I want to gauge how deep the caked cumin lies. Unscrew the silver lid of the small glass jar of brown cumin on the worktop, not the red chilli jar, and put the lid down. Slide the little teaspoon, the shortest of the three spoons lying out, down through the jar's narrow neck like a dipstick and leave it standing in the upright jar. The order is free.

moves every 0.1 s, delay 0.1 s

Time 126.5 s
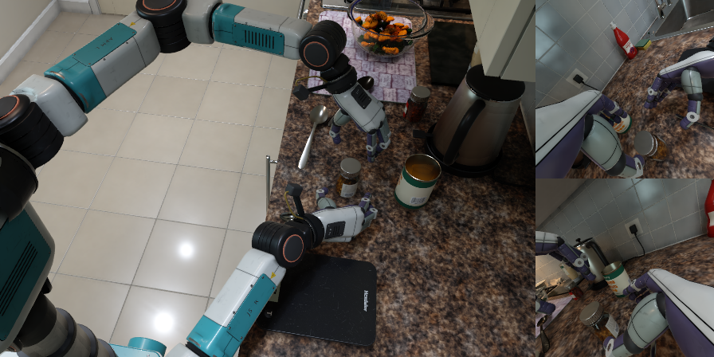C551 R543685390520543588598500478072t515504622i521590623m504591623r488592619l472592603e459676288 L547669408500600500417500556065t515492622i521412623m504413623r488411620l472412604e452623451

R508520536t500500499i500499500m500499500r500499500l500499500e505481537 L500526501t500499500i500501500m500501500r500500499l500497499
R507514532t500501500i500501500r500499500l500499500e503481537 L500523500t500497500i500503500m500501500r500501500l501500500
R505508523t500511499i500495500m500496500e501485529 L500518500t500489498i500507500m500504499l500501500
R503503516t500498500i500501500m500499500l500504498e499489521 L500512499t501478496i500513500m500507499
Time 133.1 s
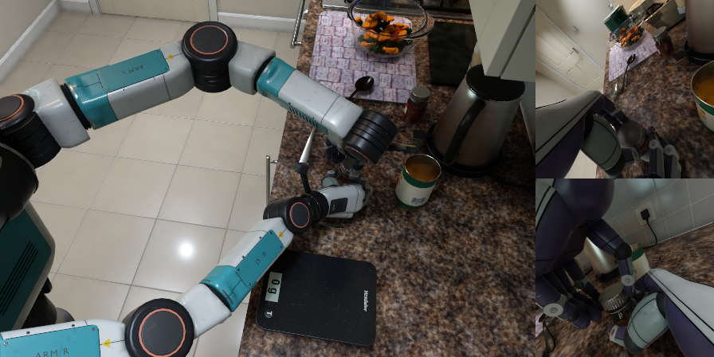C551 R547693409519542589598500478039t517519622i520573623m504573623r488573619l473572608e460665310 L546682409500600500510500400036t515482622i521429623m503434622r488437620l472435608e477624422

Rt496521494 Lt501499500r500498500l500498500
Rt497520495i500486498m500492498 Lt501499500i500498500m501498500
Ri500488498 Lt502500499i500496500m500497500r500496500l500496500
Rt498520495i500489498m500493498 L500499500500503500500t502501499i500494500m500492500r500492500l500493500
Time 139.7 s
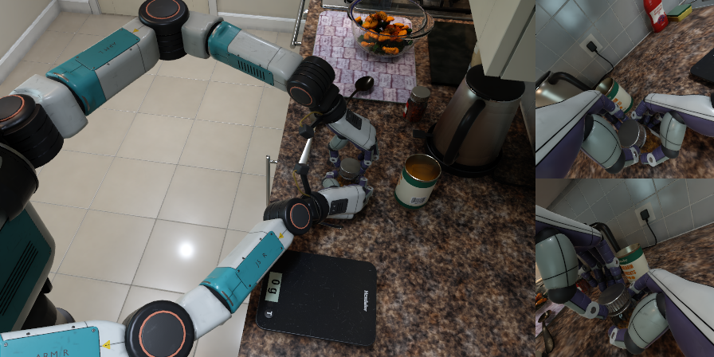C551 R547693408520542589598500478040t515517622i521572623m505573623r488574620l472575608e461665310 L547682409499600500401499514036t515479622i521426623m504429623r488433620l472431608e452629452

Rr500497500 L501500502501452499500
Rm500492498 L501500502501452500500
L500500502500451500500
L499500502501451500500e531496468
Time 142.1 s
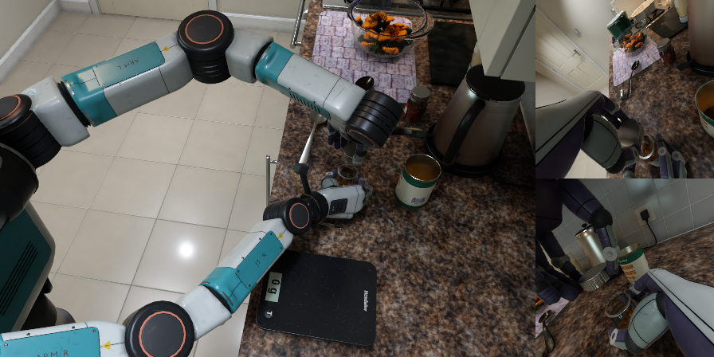C551 R547693408520542589598500478040t514516622i521571623m505572623r487573620l472575608e461665310 L546672409500600500509500400037t517479622i521425623m504429623r488433620l472431608e476618422

Rt500499500i500501500m500501500r500501500 L507499532500507500500t499487497
Rl500501500 L509503539500510500500
Rt500500499i500501500m500502500r500502500l500502500 L509514539500510500500
Rt500499500i500502500r500502500l500502500 L508525535500509499500t500485497i499511499
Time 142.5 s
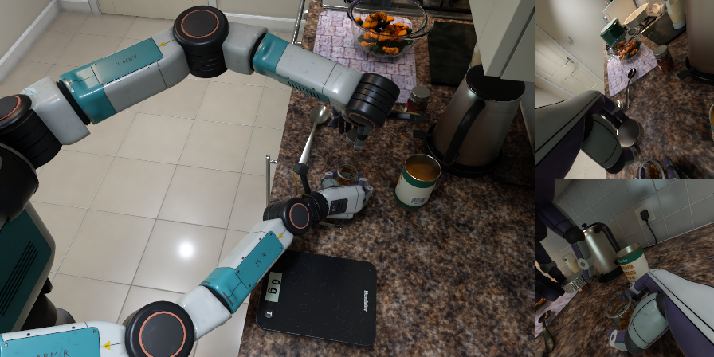C551 R547693408520542589598500478043t515514622i521572623m505573623r487574620l472575608e461665310 L550672422500600500498500400037t516479622i521425623m504429623r488433620l472431608e473619428

Rt500496500i500504500m500504500r500505500l500505499 L508531532500509499500t501484496i499512498m501505499e494511512
R500499499t500493500i500510500m500508500r500509500l500508498 L506533530500508500500t501482495i499513498
R498497493t500492500i500513500m500511500r500511500l500509498e504497489 L505536521500507499500t502482495
R497496486t500491500i500513499m500512500r500511500l500510497e508496478 L503539513500505499500
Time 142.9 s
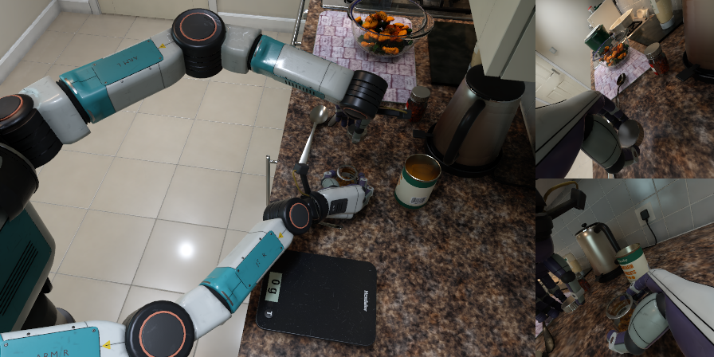C551 R547693408520542589598500478051t515511622i521577623m505577623r487579620l472580607e461665310 L553685437499600500485500401037t515479622i521426623m504429623r488433620l472431608e471625433

R496495477i500509499m499510500r500509500l500509497e508500468 L501531505
R494493471t501497500i500505499l500506498e506503461 L500521501
R492488466t501501500e506500457 L499512499t501485496i500511498
R492485463m500501500e504498454 L499507499t501487497i500509499m500504499
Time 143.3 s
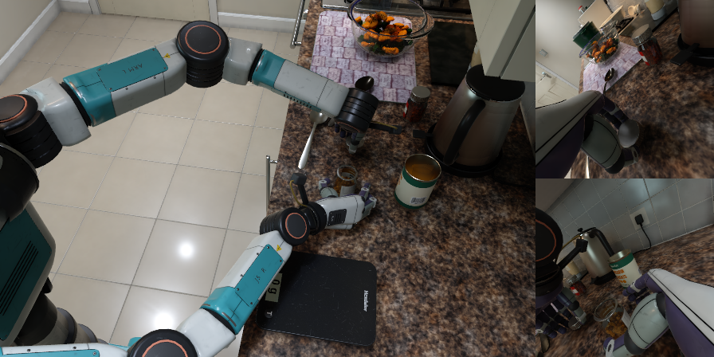C551 R545691399520542588598500478073t515502622i521590623m504590623r487591620l472591604e463665296 L554699441500600500481500402037t515479622i521426623m504429623r488433620l472431608e471631433

R492481459e501498453
R492477457e499493451
R492476456e498488452 Li499510499
R492476455e497485453
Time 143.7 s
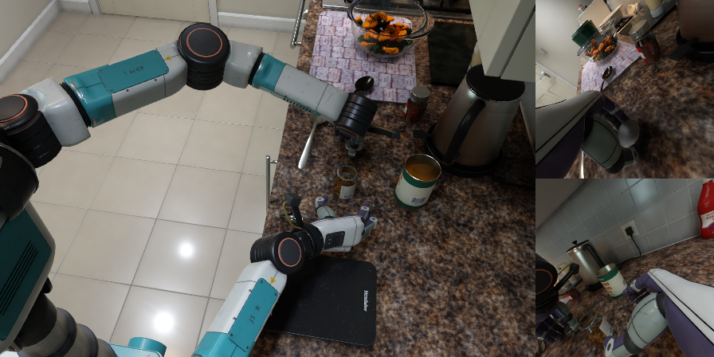C551 R542683381520542588598500478072t515504622i521591622m504591623r487592620l472592603e464664275 L554701441500600500481500402037t515479622i521425623m504429623r488433620l472431608e471631433

R492475455e495482454
R492476455e492481456
R492476456e489480457 L499499500500501500500
R491475456e487478459
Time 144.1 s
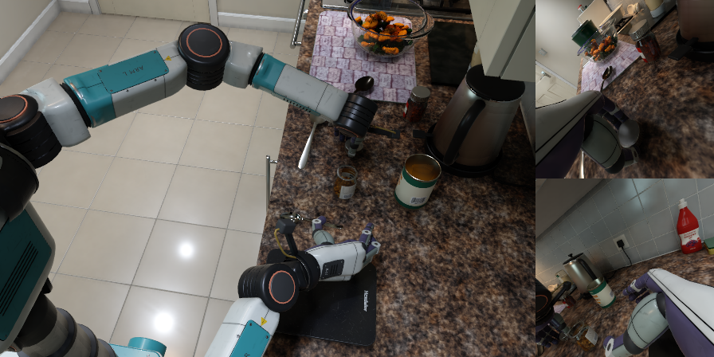C551 R538674364520542588598500478072t515504622i521591622m504591623r487592620l472592603e461657255 L554701441500600500481500402037t515479622i521425623m504429623r488433620l472431608e471632433

R491476455e484476459
R492476455 L500500500
R492476456 L500500500
R492475456
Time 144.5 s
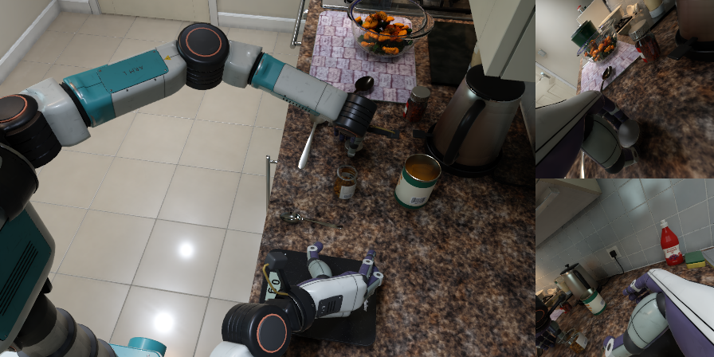C551 R534662341520542589598500478072t515504622i521591622m504591623r487592620l472592603e454647237 L554701441500600500480500402037t515479622i521425623m504429623r488433620l472431608e471632433

R492476455e476471468
R492476455e474469470
R492476456e472470472
R492477458
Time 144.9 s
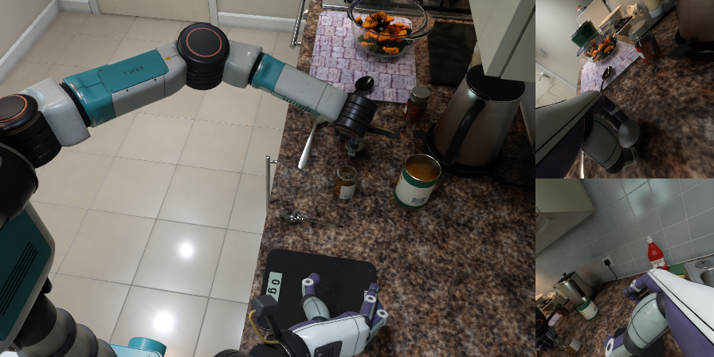C551 R530651321520542589598500478072t515504622i521591622m504591623r487592620l472592603e443635223 L554701441500600500480500402037t515479622i521425623m504429623r488433620l472431608e471632433

R493481466
R495486476 Lt502487497
R497493487
R499497496
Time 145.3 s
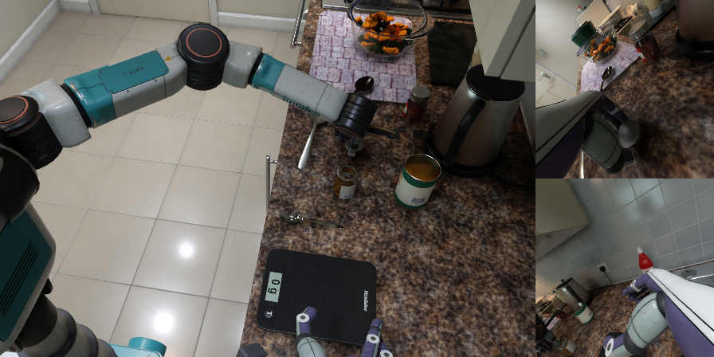C551 R527643306520542589598500478072t515504622i521591622m504591623r487592620l472592603e432626215 L554701441500600500480500402037t515479622i521425623m504429623r488433620l472431608e471632433

L500500500t501487497
L501499499
hold
hold
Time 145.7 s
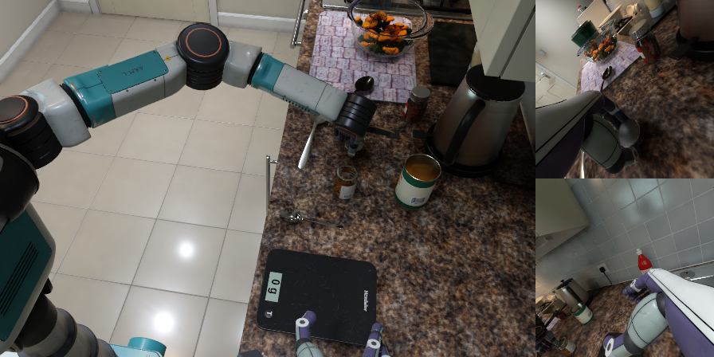C551 R527643305520542589598500478072t515504622i521591622m504591623r487592620l472592603e432626214 L554701441500600500480500402037t516479622i521425623m504429623r488433620l472431608e471632433

Lt500494499i500505500m500502500
Lt501500500i500501500m500501500
Lt500501500i500499500m500499500r500499500l500499500
hold
Lt499500500i500499500m500498500r500498500l500498500
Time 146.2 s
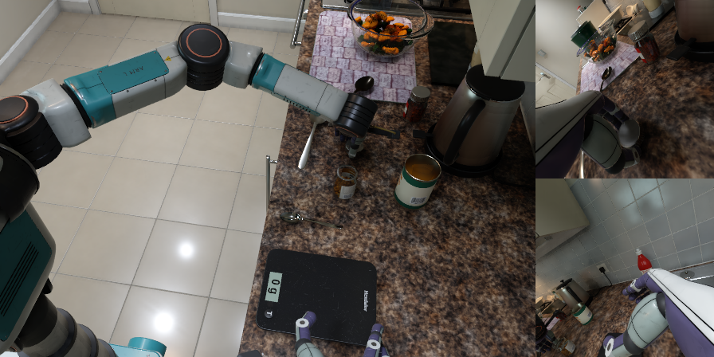C551 R527643305520542589598500478072t515504622i521591622m504591623r487592620l472592603e432626214 L554701440500600500480500402039t516481622i521425623m504428623r488433620l472431608e471632433

Lt500501500i500499500r500498500l500498500
Lt500505500i500495500m500495500r500494500l500494500
L499499501t500507500i500493500m500491500r500489500l500491499
Lt499509500i500491500m500489500r500484500l500487498
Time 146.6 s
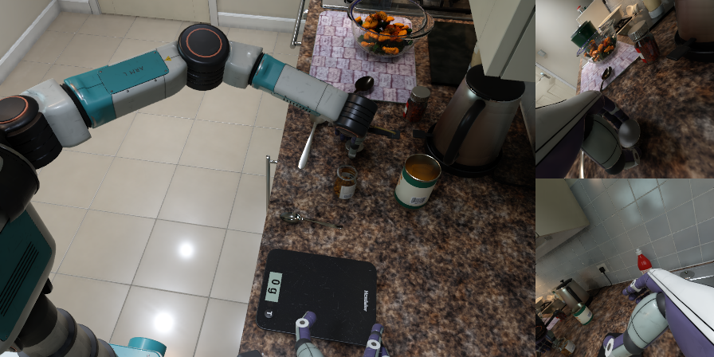C551 R527643305520542589598500478072t515504622i521591622m504591623r487592620l472592603e432626214 L554701440500600500480500402046t516483622i521421623m504424623r488429620l472427608e471632433

Lt499509500i500492500m500489500r500485500l501490498
Lr500490499l500491498
Lt500503500l500494498
hold
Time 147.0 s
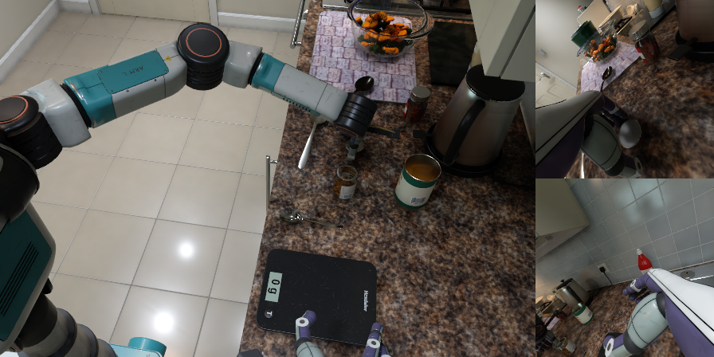C551 R527643305520542589598500478072t515504622i521591622m504591623r487592620l472592603e432626214 L554701441500600500480500402065t515493622i521412623m504412623r488413620l473414605e471632433

hold
L499499500
hold
hold
